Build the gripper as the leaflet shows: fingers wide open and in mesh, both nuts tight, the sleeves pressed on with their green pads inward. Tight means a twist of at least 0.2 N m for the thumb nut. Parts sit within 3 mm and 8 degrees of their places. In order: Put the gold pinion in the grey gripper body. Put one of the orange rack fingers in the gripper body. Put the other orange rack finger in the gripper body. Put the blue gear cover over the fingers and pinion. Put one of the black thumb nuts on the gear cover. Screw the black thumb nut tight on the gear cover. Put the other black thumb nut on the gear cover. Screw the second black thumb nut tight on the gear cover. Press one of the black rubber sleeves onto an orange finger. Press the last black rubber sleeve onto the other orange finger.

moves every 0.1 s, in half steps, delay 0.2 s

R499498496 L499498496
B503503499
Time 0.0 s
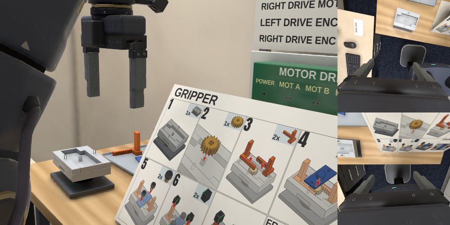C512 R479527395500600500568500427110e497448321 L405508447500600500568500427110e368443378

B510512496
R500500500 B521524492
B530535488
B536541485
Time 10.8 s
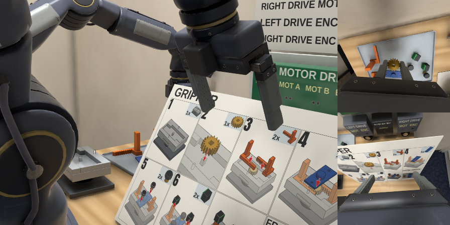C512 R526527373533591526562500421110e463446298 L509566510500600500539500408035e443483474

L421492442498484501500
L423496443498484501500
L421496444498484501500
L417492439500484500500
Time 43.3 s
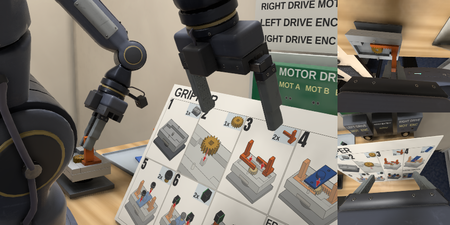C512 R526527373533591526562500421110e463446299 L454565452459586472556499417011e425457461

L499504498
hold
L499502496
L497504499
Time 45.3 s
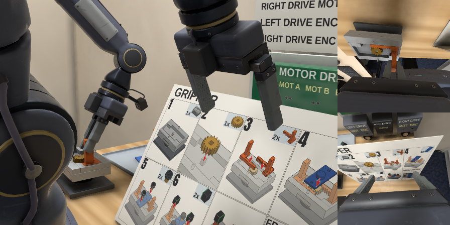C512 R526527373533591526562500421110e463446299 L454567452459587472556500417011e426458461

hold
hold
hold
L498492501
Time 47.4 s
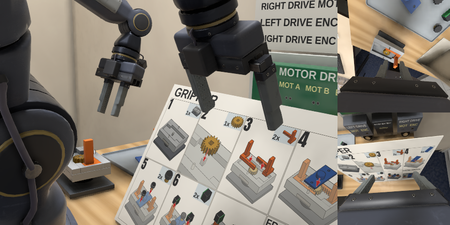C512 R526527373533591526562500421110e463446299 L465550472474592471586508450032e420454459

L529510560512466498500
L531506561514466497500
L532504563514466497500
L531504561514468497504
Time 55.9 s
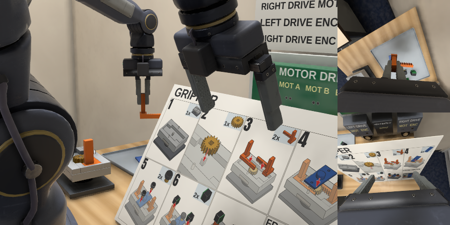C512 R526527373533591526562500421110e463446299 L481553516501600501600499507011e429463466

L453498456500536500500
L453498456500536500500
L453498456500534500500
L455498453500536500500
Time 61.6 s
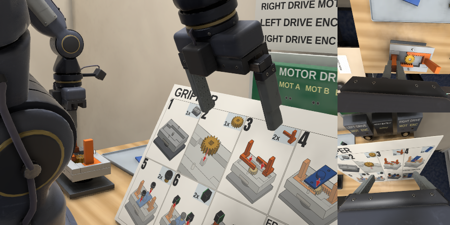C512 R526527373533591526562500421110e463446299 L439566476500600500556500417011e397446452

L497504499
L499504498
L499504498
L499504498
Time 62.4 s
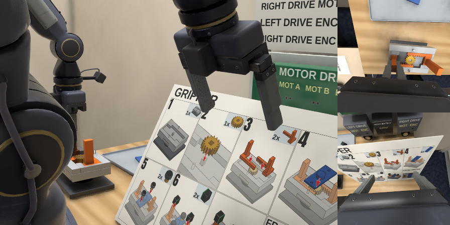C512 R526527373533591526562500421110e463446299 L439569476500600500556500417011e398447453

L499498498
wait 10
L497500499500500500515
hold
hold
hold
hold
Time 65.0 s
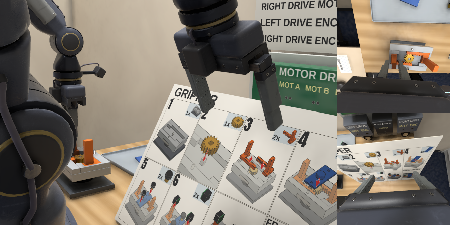C512 R526527373533591526562500421110e463446299 L439564476500600500556500417026e396446450

L513450506500476500500
L528462513500466500500
L542480521500464500500
L552500523500464500500
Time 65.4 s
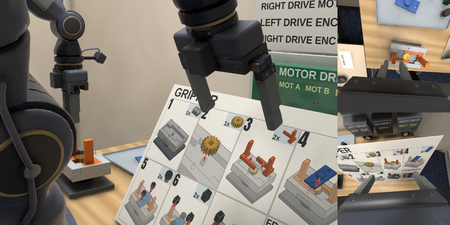C512 R525527373533591526562500421110e463446299 L441555477500600500562500422030e391444446

L552514523500464500500
L552518523500464500505
L552516523500464500503
L552514525501464497500
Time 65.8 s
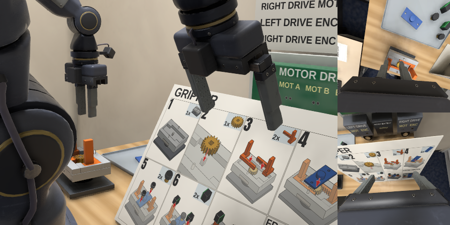C512 R526527373533591526562500421110e463446299 L450554481500600500580500440030e398446450

L548514525501464497504
L546514525500464500500
L544516526500464500500
L548518525502464499500
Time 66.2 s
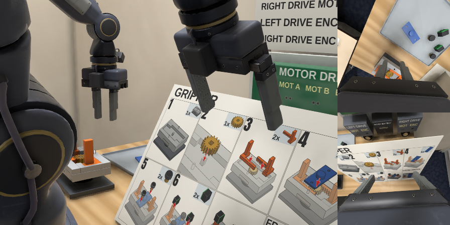C512 R526527373533591526562500421110e463446299 L461557486500600500593500463035e409449455

L547518523502464499500
L546522521500466500500
L544528522499464498503
L541538523501464497500
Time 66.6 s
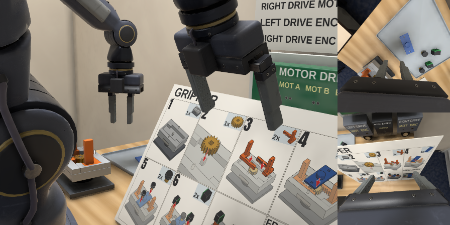C512 R526527373533591526562500421110e463446299 L471561492500600500599500488034e419453459

L536542523502464499500
L530546517500464500500
L522548513500466500500
L516548509501470497500
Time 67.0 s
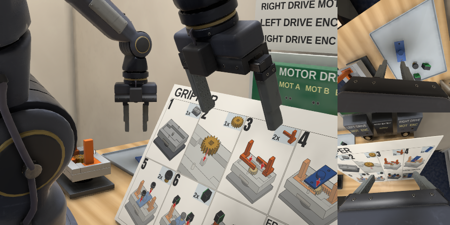C512 R526527373533591526562500421110e463446299 L480568497500600500599500514037e430460462

L513544506502476499505
L510536505500486500500
L510530503
L506522504
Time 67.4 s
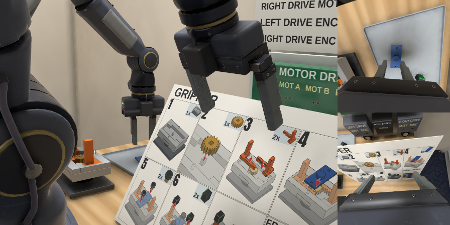C512 R526527373533591526562500421110e463446299 L484578499500600500594500535037e438466464

L503516501502500499505
L500508500502500499497
hold
hold
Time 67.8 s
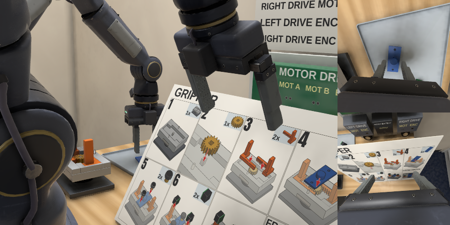C512 R526527373533591526562500421110e463446299 L486584500500600500593500537042e441470466

hold
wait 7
L499506498
L499514498497500499503
L501520497
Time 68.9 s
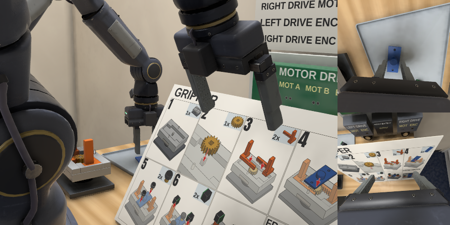C512 R526527373533591526562500421110e463446299 L486584500500600501593500537039e441470465

L501520497500500500497
L500518496
L499518496500500500500
hold
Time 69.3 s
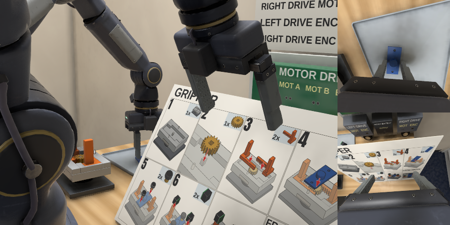C512 R526527373533591526562500421110e463446299 L486588499500600499593500537042e442473467

hold
hold
L499498498500500500464
hold
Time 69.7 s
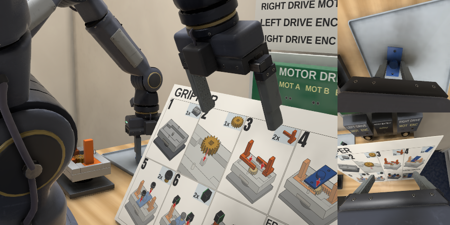C512 R526527373533591526562500421110e463446299 L486590499500600499593500537036e443474467

hold
L498500501
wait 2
L498494501
L497488499
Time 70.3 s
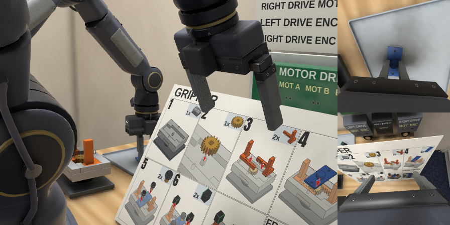C512 R526527373533591526562500421110e463446299 L486590499500600499593501537023e443474467

L499482498
L499480496
L499476498
L499470498500502500500
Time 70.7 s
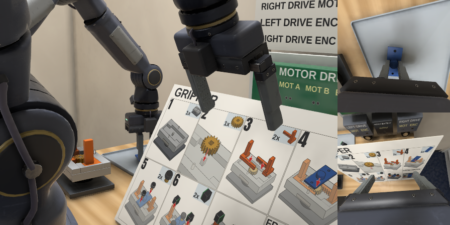C512 R526527373533591526562500421110e463446299 L486588499500600499593500537023e443473467

L499464498500512500500
L497460499500524500500
L496454500500532500500
L495450498500534500500
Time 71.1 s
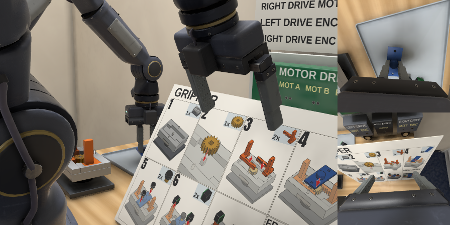C512 R526527373533591526562500421110e463446299 L486582499500600499595500532023e441470465

L494450496500534500500
L492454495500534500500
L486456490500536500500
L482460487500536500500
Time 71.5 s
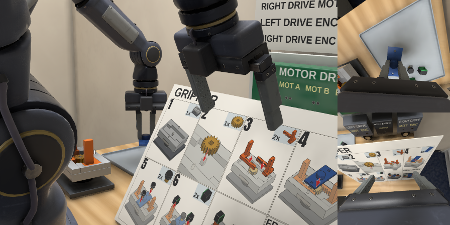C512 R526527373533591526562500421110e463446299 L485572498500600500600500508023e435465464

L478464482500536500500
L477472479500534500500
L474478476500534500500
L470484473500534500500
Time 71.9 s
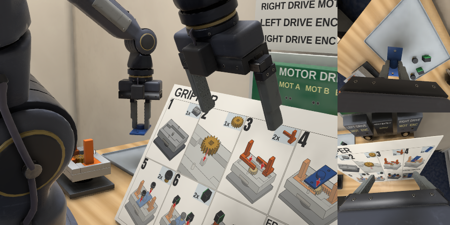C512 R526527373533591526562500421110e463446299 L482565496500600500599500483023e429460463

L469490469500534500500
L468494465500536500500e463484497
L466496466500536500500
L465498468500534500500
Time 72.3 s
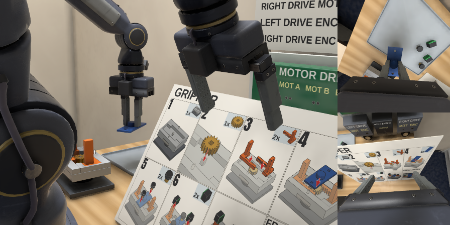C512 R526527373533591526562500421110e463446299 L476562490500600500591500459023e422456461

L465500468500534500500
L465500468500534500500
L465498470500534500500
L465494470500534500500
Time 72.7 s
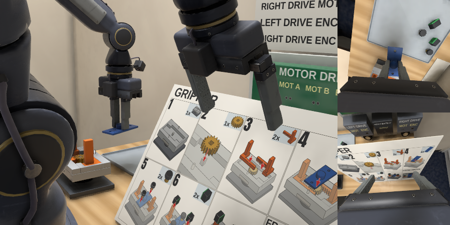C512 R526527373533591526562500421110e463445299 L469562484500600500578500438023e415453459

L465494468500534500500
L466496466500532500500
L465498468500520500500
L462498467
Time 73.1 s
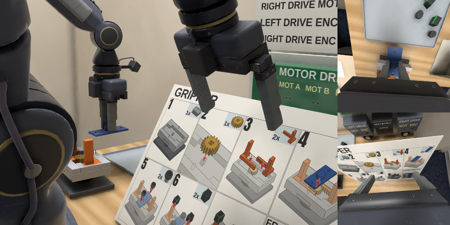C512 R526527373533591526562500421110e463445299 L463562478500600500563500423023e409450457

L462498467
L465498470
L470502473
L474510476
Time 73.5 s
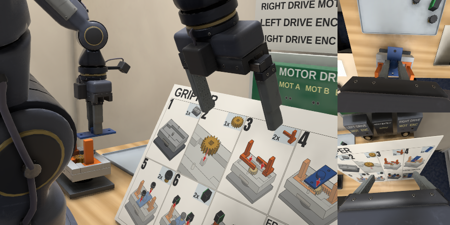C512 R526527373533591526562500421110e463445299 L455561471501600500556500417023e403447453

L480518480
L484522485
L488520490
L488518492500502500500
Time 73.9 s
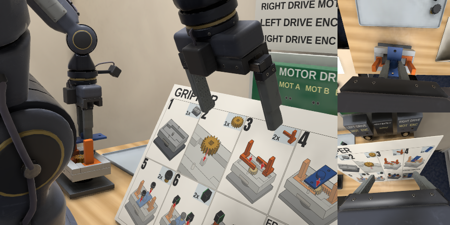C512 R526527373533591526562500421110e463445299 L450564467500600500556500417023e401446452

L491514493
L493510494
hold
L497502499
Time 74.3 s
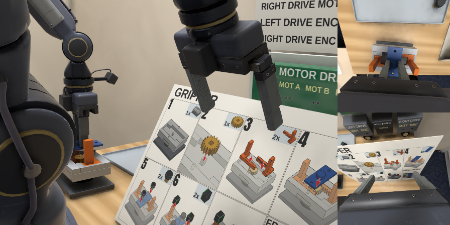C512 R526527373533591526562500421110e463445299 L448568465500600500556500417023e402447453

hold
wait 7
L499500498
L499502496
L497504497
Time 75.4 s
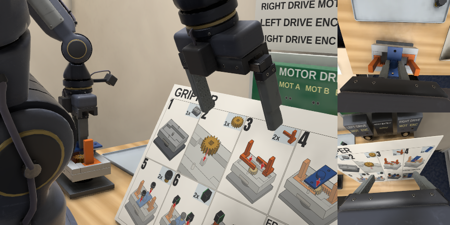C512 R526527373533591526562500421110e463445299 L448568465500600500556500417023e403447453

L497506497
L497508497
L499508496
L499506496
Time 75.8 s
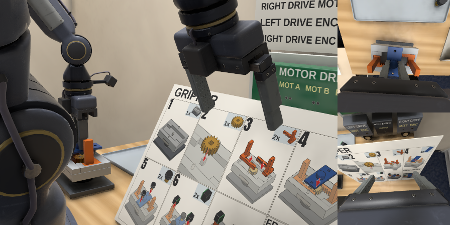C512 R526527373533591526562500421110e463445299 L448569465500600500556500417023e403447453

L499506498
L499498498
hold
hold
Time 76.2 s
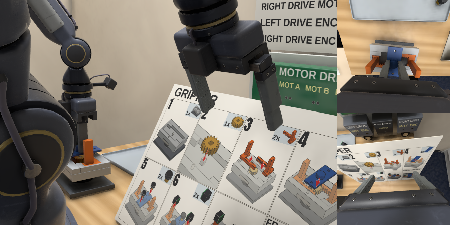C512 R526527373533591526562500421110e463445299 L448571464500600500556500417023e405448454

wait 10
L498498501
hold
hold
L498500501
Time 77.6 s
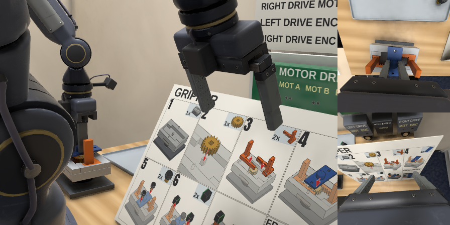C512 R526527373533591526562500421110e463445299 L448571464500600500556500417023e404448454

L499502498
L499504498
hold
L499504498
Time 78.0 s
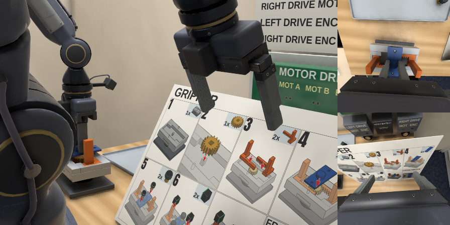C512 R526527373533591526562500421110e463445299 L448571464500600500556500417023e404448454

L499504496
L499506496
hold
L501504497
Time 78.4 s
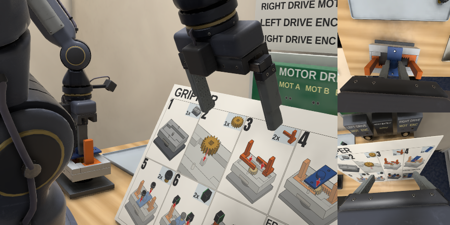C512 R526527373533591526562500421110e463445299 L448572464500600500556500417023e405448454

L502506499
L499498498500500500500
L499494498
hold
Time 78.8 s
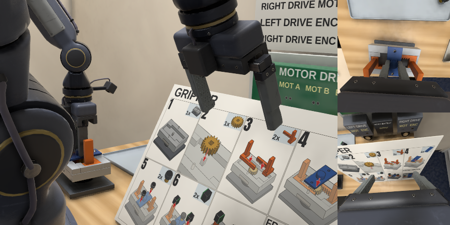C512 R525527373533591526562500421110e463445299 L448573464500600500556500417023e407449455

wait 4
L502500499499500498500
hold
hold
L499498498
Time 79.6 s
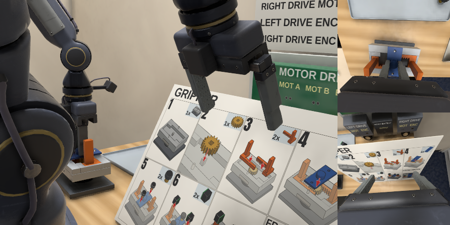C512 R526527373533591526562500421110e463445299 L448573464500600500556500417023e406448455

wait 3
L497498499
L497500499
L497502499
hold
L498502501
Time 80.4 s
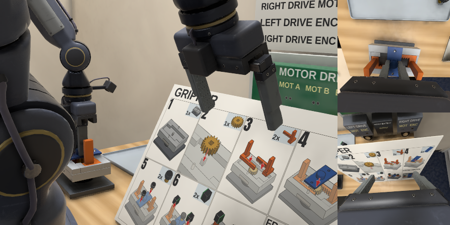C512 R526527373533591526562500421110e463445299 L448573464501600500556500417023e406448455

L498504501
hold
L497504499
L497506499
L498498501
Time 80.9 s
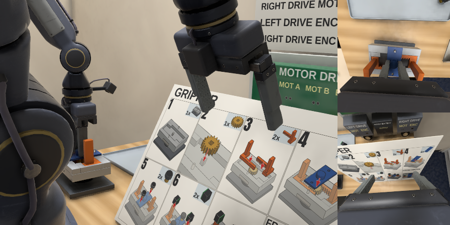C512 R526527373533591526562500421110e463445299 L448573464501600500556500417023e406449455

hold
hold
L499500498
hold
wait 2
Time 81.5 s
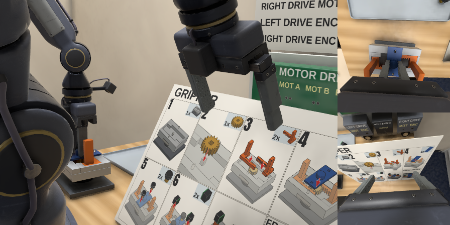C512 R526527373533591526562500421110e463445299 L448573465501600500556500417023e406449455

L497498499
hold
hold
hold
L499500498
hold
L499502498
L499504498
hold
L499504498500500500515
L499504498500500500511
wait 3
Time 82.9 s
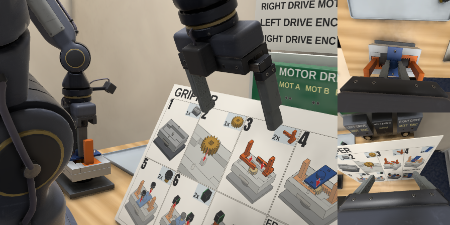C512 R525527373533591526562500421110e463445299 L448573465500600500556500417023e407449455

hold
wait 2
L500488500
L502472499
L507452502500500500504
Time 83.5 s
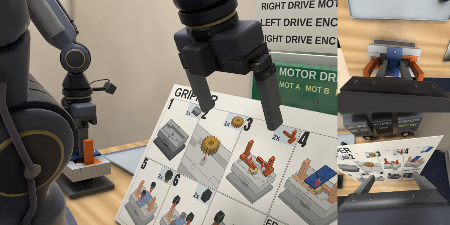C512 R526527373533591526562500421110e463445299 L448574464500600500556500417034e407449455

L516444503
L539454513
L563474525500500500503
L579496534500502500500
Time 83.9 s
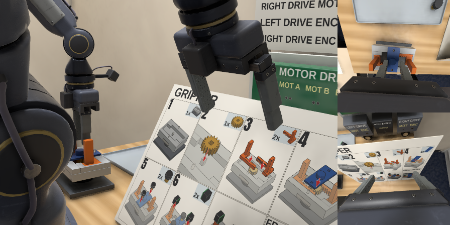C512 R525527373533591526562500421110e463445299 L450564465500600500556500417034e401446452

L586508536
L585512534500504500500
L586510530
L588508529
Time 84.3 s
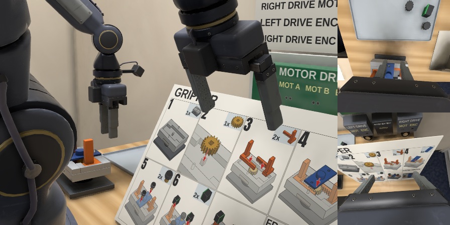C512 R526527373533591526562500421110e463445299 L467564472500600500555500417037e411450456

L590506530501502497500
L583508533499504498500
L579514534500504500503
L573530535
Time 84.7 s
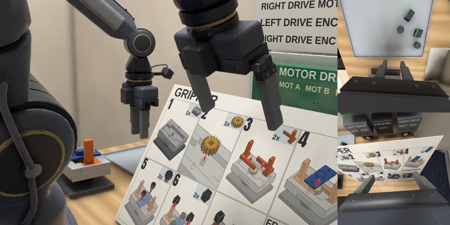C512 R526527373533591526562500421110e463445299 L485566479500600500553500415037e424457461

L568546528502502499500
L553558523501502497500
L540558515
L526548512
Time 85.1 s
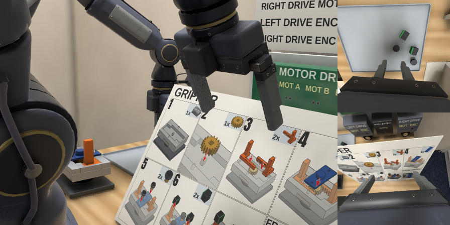C512 R526527373533591526562500421110e463446299 L500573485499600500552500414040e437467466

L517532506
L510516503
hold
hold
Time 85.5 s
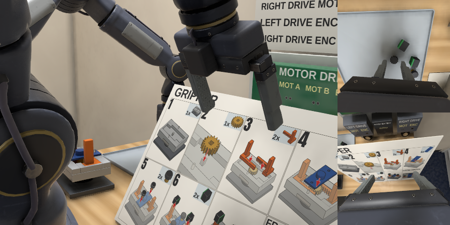C512 R526527373533591526562500421110e463446299 L505582487500600500551500414040e445476468

hold
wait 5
L498506501
L501514502500500500503
L501520502
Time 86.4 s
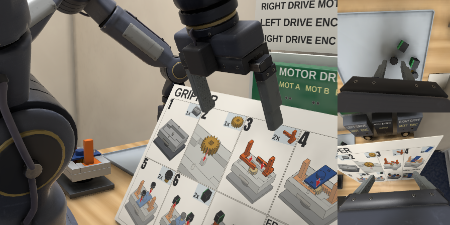C512 R526527373533591526562500421110e463446299 L505582487500600500551500414040e445477468

L500520500500502500496
L499520498
L499518498
hold
